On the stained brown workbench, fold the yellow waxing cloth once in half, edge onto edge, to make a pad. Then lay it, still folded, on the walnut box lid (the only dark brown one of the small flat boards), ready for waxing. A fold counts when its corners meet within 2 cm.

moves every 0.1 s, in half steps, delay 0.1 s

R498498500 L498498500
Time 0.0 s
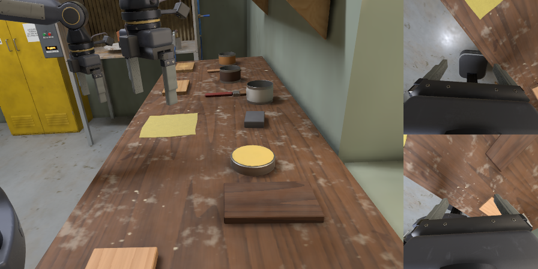C527 R470552389500600500566500425110e415494332 L411571461500600500567500425110e336496447

L514504505502494498500
L539510514506482497500
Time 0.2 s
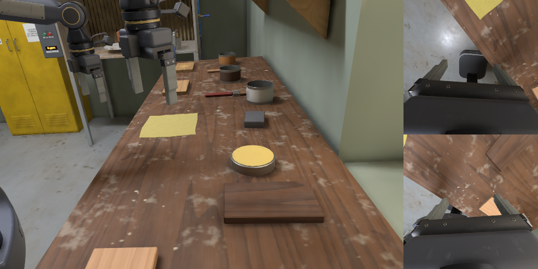C527 R470551389500600500566500425110e415494333 L411571461500600500567500425110e336496447

L566522520511472495500
L584534524513464493500
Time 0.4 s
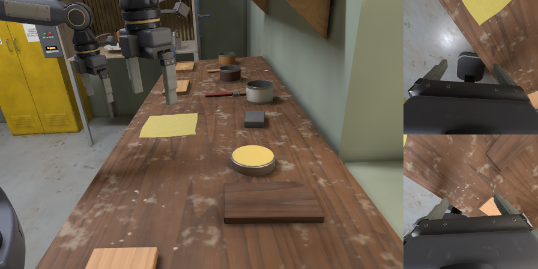C527 R470551390500600500566500425110e416494333 L417573463501600503573501431110e339497447

L594544525515462493500
L596550527515460493500
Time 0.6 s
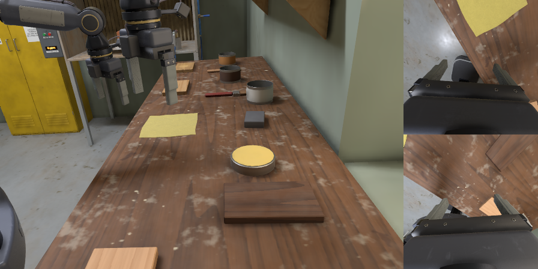C527 R470552390500600500566500425110e416494333 L426577465502600508581502442110e347500446

L594558527515460493500
L588562528515462491500
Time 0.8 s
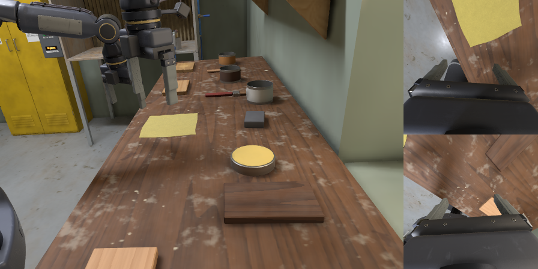C527 R470552389500600500566500425110e416494333 L437583468503599513589504454110e358506444

L582568530515462491500
L576570529515462491500
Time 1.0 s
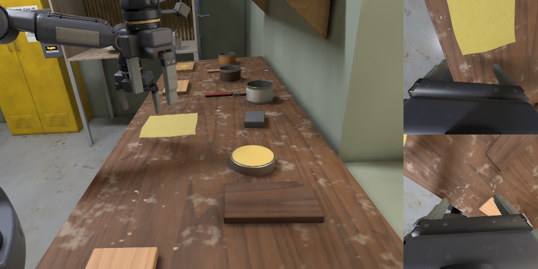C527 R470552389500600500566500425110e415494333 L446589471503598519594504467110e367513443

L562570528513464491500
L548564527513468493500
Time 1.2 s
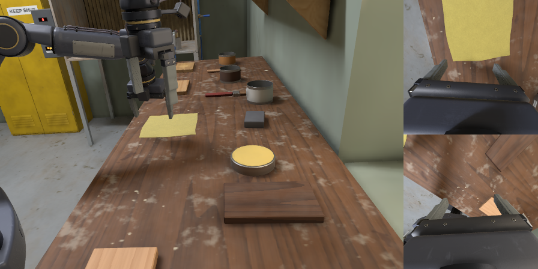C527 R470552389500600500566500425110e415494333 L454597474502597524598503481110e376522441

L530552523509476495500
L518542518506486497500
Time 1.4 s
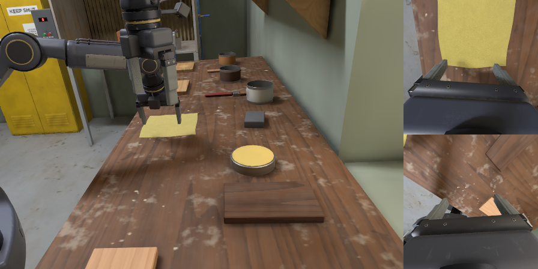C527 R470552389500600500566500425110e415494332 L458603477501596528600502491110e382530440

L509528513
L503512506502498498500
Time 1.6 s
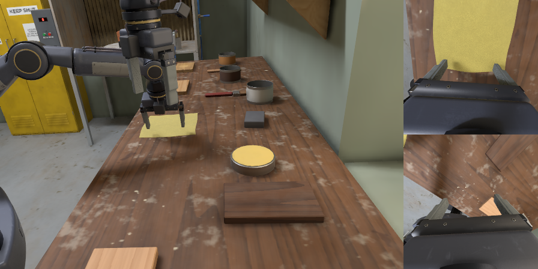C527 R470552389500600500566500425110e415494332 L460608478500596529600501496110e385536440

hold
hold
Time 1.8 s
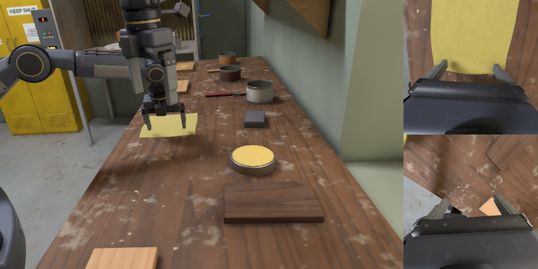C527 R470552389500600500566500425110e415494332 L461608479501595530600501496110e386538440

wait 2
L496498500
L494496499
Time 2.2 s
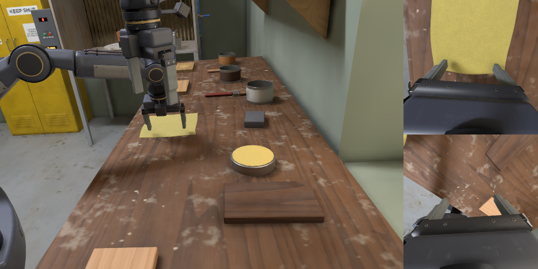C527 R470552389500600500566500425110e415494332 L461608479501595530600500496110e386538440

R496498500
hold
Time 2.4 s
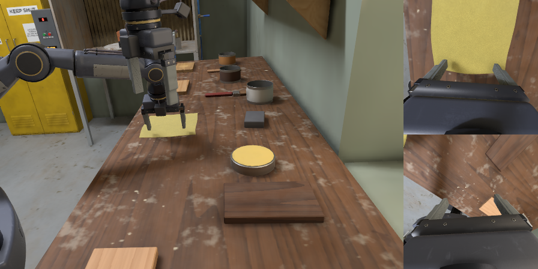C527 R470552389500600500566500425110e415494332 L460608479501595530600500496110e385537440

L496498502
hold
L496500502496500500500
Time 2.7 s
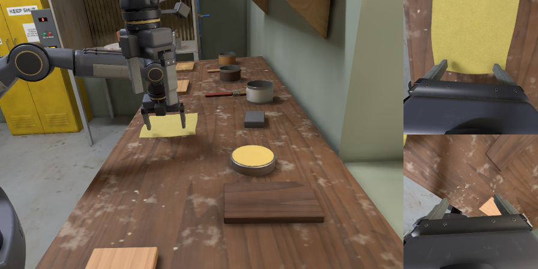C527 R470552389500600500566500425110e415494332 L460608479501595530600500496110e385537440

L498506502488500499500
L500512502480500500500
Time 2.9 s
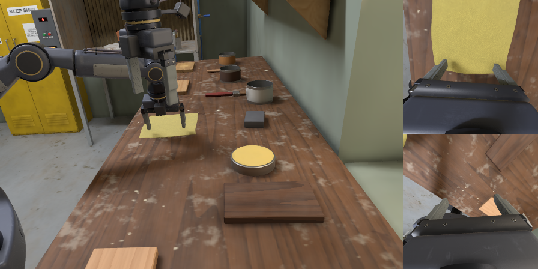C527 R470552389500600500566500425110e415494332 L460608479501596528600500496110e385537440

L500518502480500500500
L500518500482500500500
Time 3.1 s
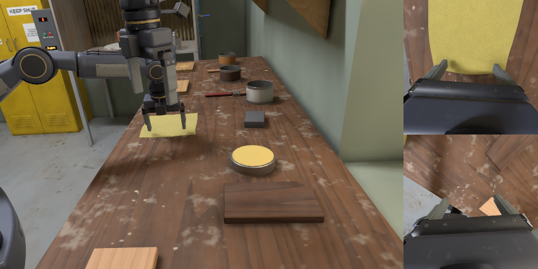C527 R470552389500600500566500425110e415494332 L461610479501598521600500496110e386540443

L498512500
L498506500
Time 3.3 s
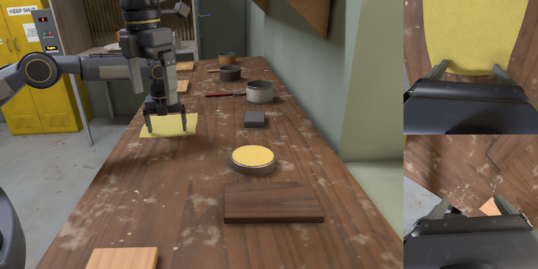C527 R470552389500600500566500425110e415494332 L461612479501599515600500496110e386544445

L496504500
L496506496
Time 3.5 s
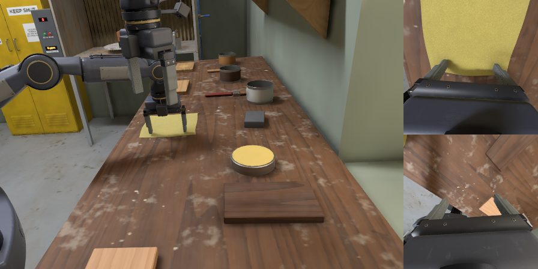C527 R470551389500600500566500425110e415494332 L461613479501599515600500496110e386545446

L495506484
L495504467
